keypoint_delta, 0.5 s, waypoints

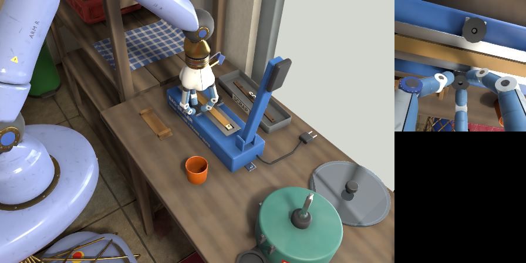R -1 675 731, -1 100 1, 29 1 -96, 20, tips 0 -19 146, 17 7 145, -14 10 145. Base. Camera 1562, 0 73 69, 100 0 0

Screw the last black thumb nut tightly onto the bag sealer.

R500500501523500483477499515t500510496i484496492m507489494 B500500500
